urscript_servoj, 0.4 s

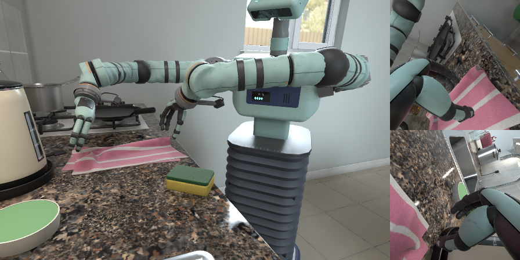R joints 66 77 -53 81 108 -50 -23, 641 -379 72, 33 -16 -93, 69 72 11, 44, tips 12 11 105, 17 68 106, 3 68 106. L joints 106 10 -83 61 -58 56 96, 441 -239 73, 8 -24 -97, 51 84 -17, 45, tips 12 -10 105, 18 -68 105, 3 -68 106. Torso joints 222. Camera 1004 99 266, -87 -40 -28, -42 91 2
servoj([1.1581, 1.3414, -0.9260, 1.4101, 1.8907, -0.8755, -0.4003]) # right
rq_move(115) # right
set_thumb([0.012, 0.011, 0.105]) # right
set_index([0.017, 0.068, 0.106]) # right
set_middle([0.003, 0.068, 0.106]) # right
servoj([1.8516, 0.1669, -1.4493, 1.0585, -1.0207, 0.9739, 1.6717]) # left
rq_move(113) # left
set_thumb([0.012, -0.010, 0.105]) # left
set_index([0.018, -0.068, 0.105]) # left
set_middle([0.003, -0.068, 0.106]) # left
set_torso([0.222])

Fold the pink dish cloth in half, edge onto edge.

servoj([1.1362, 1.1939, -0.8812, 1.2624, 1.9169, -0.8148, -0.5573]) # right
rq_move(113) # right
set_middle([0.003, 0.068, 0.105]) # right
servoj([1.7697, 0.2027, -1.4429, 1.0389, -1.0065, 0.9952, 1.5850]) # left
rq_move(111) # left
set_middle([0.004, -0.068, 0.106]) # left
